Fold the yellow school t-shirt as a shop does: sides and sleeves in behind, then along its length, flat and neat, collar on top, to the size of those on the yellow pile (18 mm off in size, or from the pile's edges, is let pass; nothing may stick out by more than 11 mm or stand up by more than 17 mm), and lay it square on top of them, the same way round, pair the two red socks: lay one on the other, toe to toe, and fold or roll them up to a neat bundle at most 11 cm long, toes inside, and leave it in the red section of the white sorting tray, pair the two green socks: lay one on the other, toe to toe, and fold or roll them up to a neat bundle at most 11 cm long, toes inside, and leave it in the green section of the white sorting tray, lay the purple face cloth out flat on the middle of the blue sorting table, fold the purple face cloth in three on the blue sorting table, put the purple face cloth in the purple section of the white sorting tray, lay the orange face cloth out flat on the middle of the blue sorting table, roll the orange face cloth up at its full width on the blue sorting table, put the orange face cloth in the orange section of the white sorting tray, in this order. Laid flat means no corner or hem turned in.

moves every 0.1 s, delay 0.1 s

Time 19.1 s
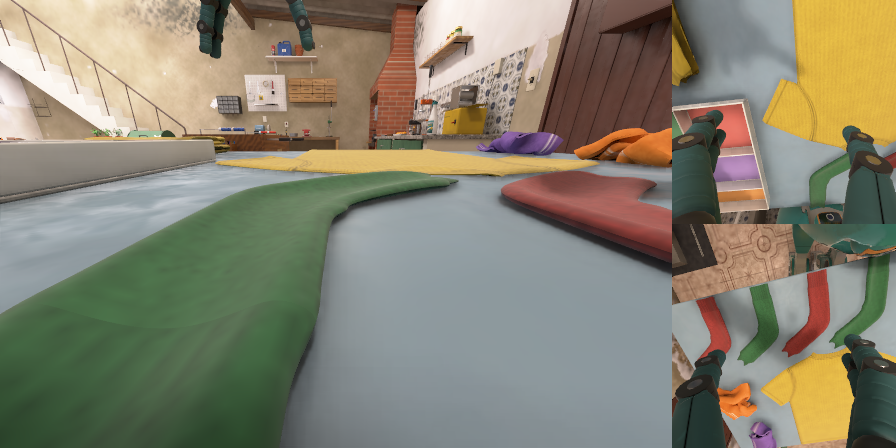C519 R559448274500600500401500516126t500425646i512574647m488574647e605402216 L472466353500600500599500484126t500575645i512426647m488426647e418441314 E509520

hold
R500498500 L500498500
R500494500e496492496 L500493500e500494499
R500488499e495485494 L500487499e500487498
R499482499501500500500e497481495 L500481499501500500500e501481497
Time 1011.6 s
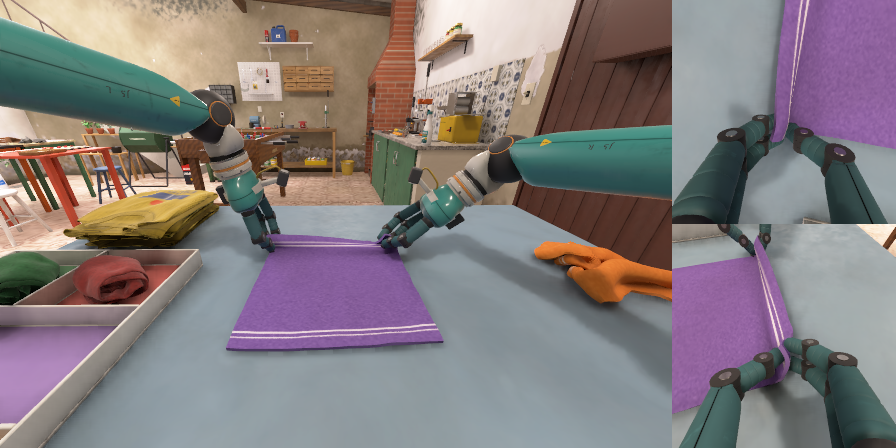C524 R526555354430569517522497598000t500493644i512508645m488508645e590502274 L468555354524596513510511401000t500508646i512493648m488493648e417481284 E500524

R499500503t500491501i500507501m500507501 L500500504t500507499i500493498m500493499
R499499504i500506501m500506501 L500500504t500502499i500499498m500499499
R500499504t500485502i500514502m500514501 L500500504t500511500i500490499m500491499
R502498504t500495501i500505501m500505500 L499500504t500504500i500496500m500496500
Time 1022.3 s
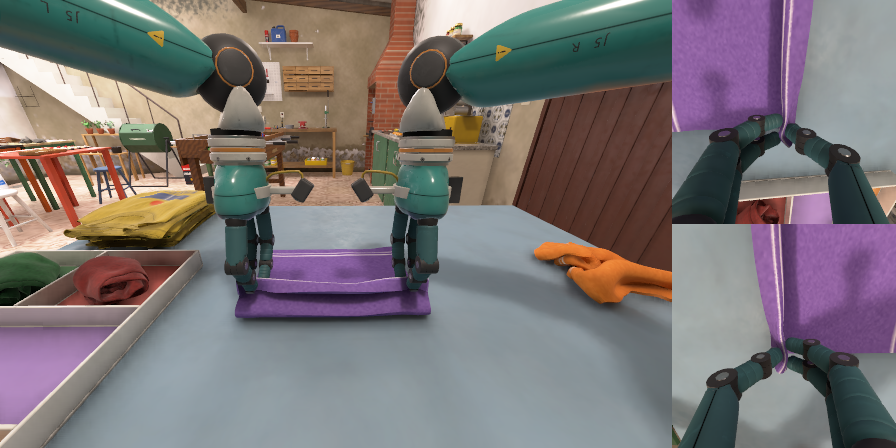C524 R526548318500599487500513599002t500490644i512509646m488509646e586479282 L472548317500599486501486401002t500509644i512491645m488490646e414470284 E500524

R500508514496500500500i500495498m500495498 L499508514497500500500
R500509512497500500500 L499509512497500500500
R500510509497500500500 L500511510497500500500
R500512506497500499500 L501513508497501500500
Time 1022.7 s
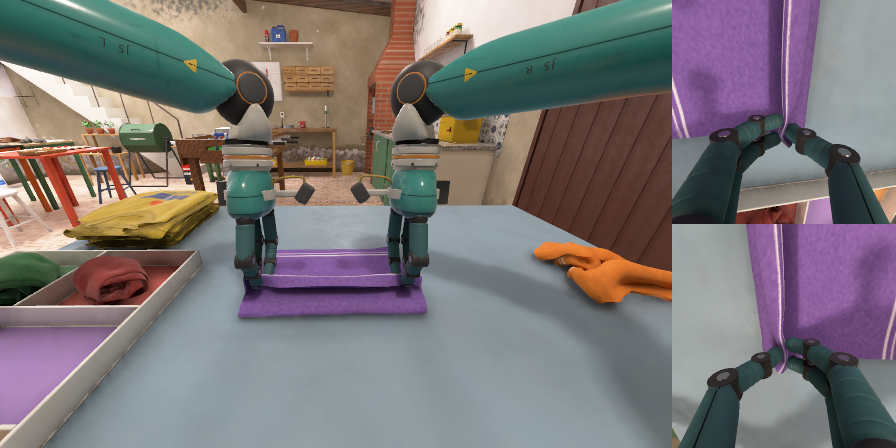C524 R525552323499598481500519598002t500490644i512509646m488509646e580482283 L472552322500598481501481402002t500509644i512491645m488490646e419474285 E500524

R500513504497500499500 L500513505497501500500
R500510503498500500500 L500511502
R500505501 Li500504499
hold
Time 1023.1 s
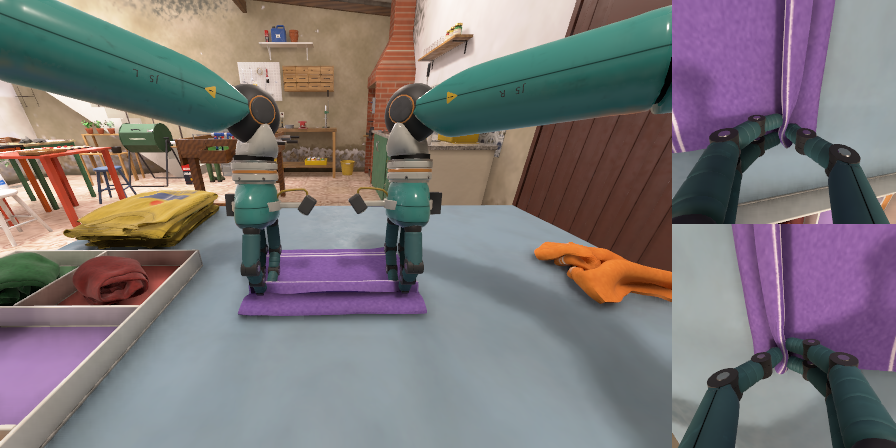C524 R525556324500598478500522598002t500490644i512509646m488509646e576484284 L472556323500598478500478402002t500509644i512491645m488490646e422477285 E500524

hold
hold
R500501504 L499499504
R500500507499500500500 L500497507
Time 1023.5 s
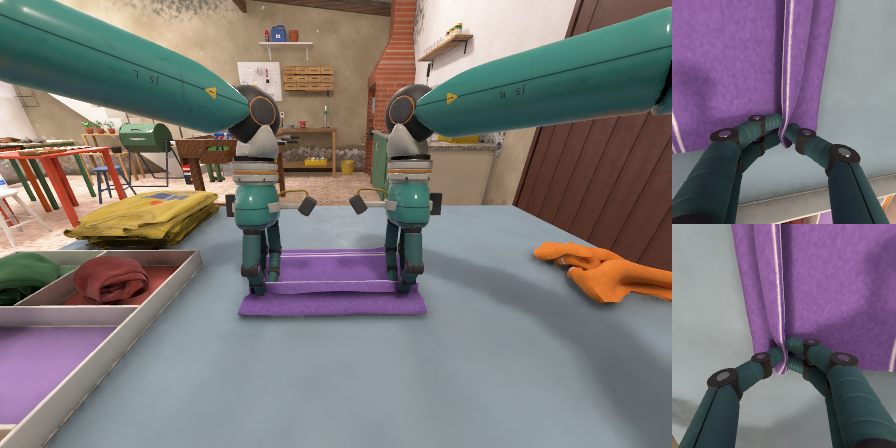C524 R526556325500598478500522598002t500490644i512509646m488509646e576484284 L472556324500598479500479402002t500509645i512491646m488490646e422477286 E500524

R500500508 L501498508t500493497
R500500506 L500500508499500500500
R500501504t500503498i500498499m500498499 L500501506t500497498i500502499m500503499
R500501504t500498500i500502500m500502500 L500501504t500502500i500497500m500498500
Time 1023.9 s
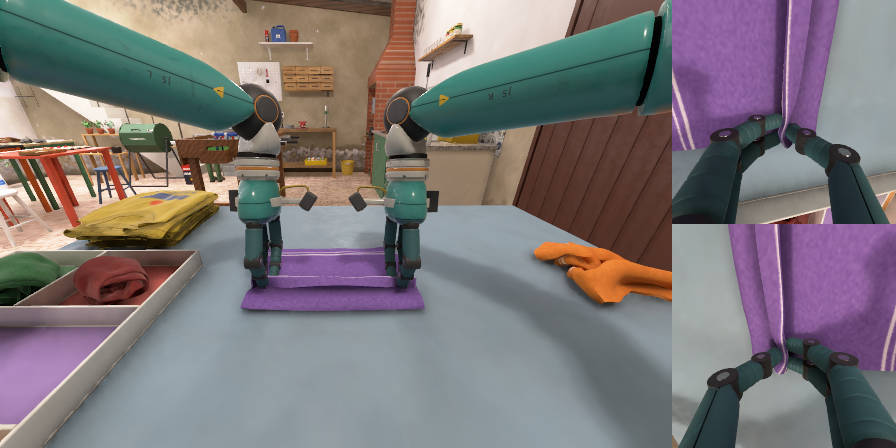C524 R526556327500597477500523597002t500490644i512509646m488509646e573484284 L472555327500597478500478403002t500509645i512491646m488490646e425477286 E500524

R500501503502500500500t500490501i500509501m500509501 L500501503502500500500t500510501i500490501m500491501
R499500503504500500500t500493501i500506501m500507501 L500501502504500500500t500507501i500494501m500495501
R500499502505500500500t500487501i500512501m500512501 L500500502505500500500t500513501i500489501m500489501
R500499502506500500500t500496500i500504500m500504500 L499498503506500500500t500504500i500496500m500496500
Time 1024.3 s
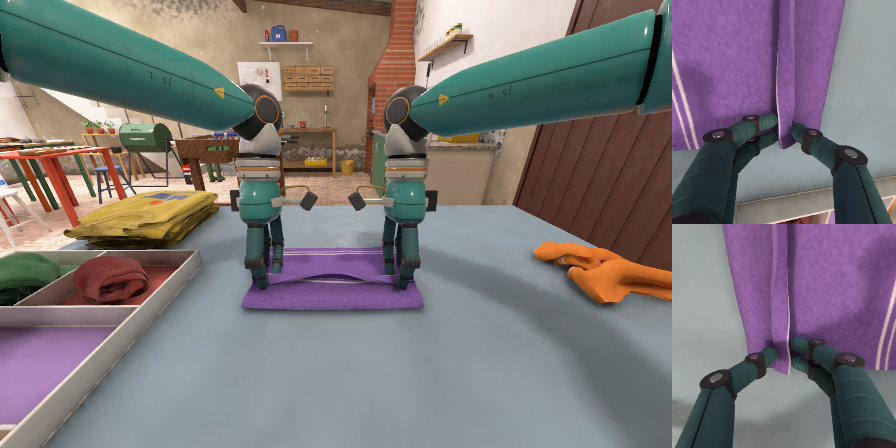C524 R525556329500598482500518598019t500481645i512517647m488517647e574484284 L472556328500598482500482402018t500518645i512483647m488483647e424477286 E500524

R501498502506500500500t500492500i500508500m500508500 L500497503506499500500t500508500i500492500m500492500
R500496501506500500500t500496500 L501496502506499500500
R501493501506500500500 L501494501506500500500t500504500
R500491501506500500500 L499492501505500501500
